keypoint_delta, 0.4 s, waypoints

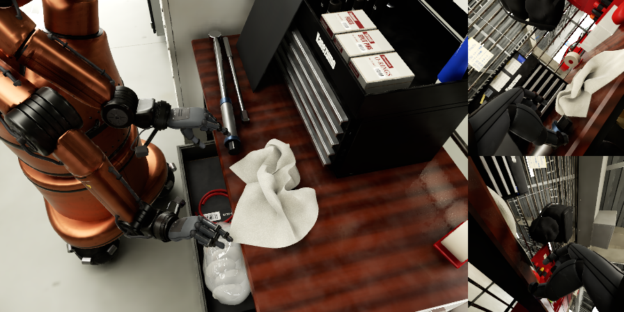R -15 698 298, 87 34 -36, 31 -94 -13, 26, tips 12 13 104, 13 66 105, 5 37 62, -9 34 56. L -40 625 517, 58 81 2, -82 58 0, 41, tips 13 -2 105, 13 -76 106, 5 -37 63, -8 -33 56. Camera 1417, 1 80 60, 100 -1 0

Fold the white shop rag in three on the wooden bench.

R527493505501495499497506500t500505500i500496500m501500500r500500499 L500500500496502500503497500t500500500i500500500m500500500r500500500
